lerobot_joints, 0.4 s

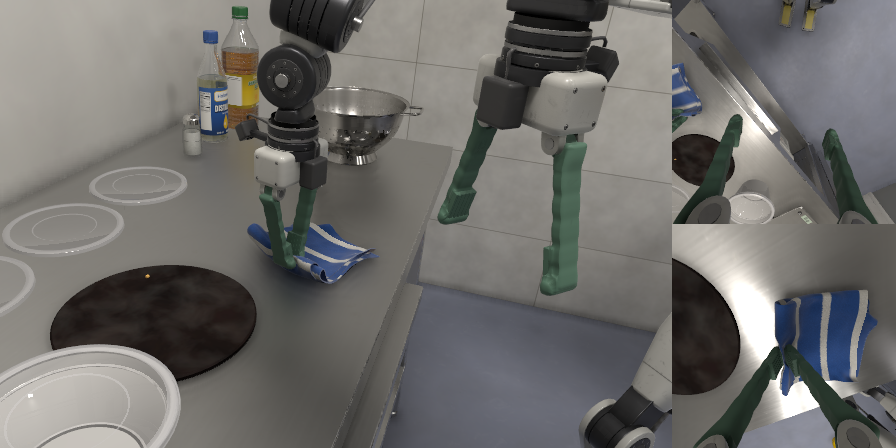R joints 124 25 -126 70 -61 17 19, 666 -320 29, 0 0 -100, -88 -47 0, 3. L joints 132 -7 -104 68 -81 19 164, 586 -27 184, 0 0 -100, 0 100 0, 124. Torso joints 459. Camera 949 301 421, -44 -78 -45, -88 46 7
{"right_j1.pos": 124.4, "right_j2.pos": 25.3, "right_j3.pos": -126.2, "right_j4.pos": 70.1, "right_j5.pos": -60.5, "right_j6.pos": 16.9, "right_j7.pos": 19.1, "right_grip.pos": 2, "left_j1.pos": 132.0, "left_j2.pos": -6.7, "left_j3.pos": -103.9, "left_j4.pos": 68.0, "left_j5.pos": -81.0, "left_j6.pos": 19.5, "left_j7.pos": 164.4, "left_grip.pos": 100, "t1.pos": 459.4}

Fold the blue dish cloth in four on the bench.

{"right_j1.pos": 124.7, "right_j2.pos": 24.2, "right_j3.pos": -126.1, "right_j4.pos": 68.2, "right_j5.pos": -61.1, "right_j6.pos": 18.0, "right_j7.pos": 18.5, "right_grip.pos": 35, "left_j1.pos": 132.0, "left_j2.pos": -6.7, "left_j3.pos": -103.9, "left_j4.pos": 68.0, "left_j5.pos": -81.0, "left_j6.pos": 19.4, "left_j7.pos": 164.5, "left_grip.pos": 100, "t1.pos": 459.4}
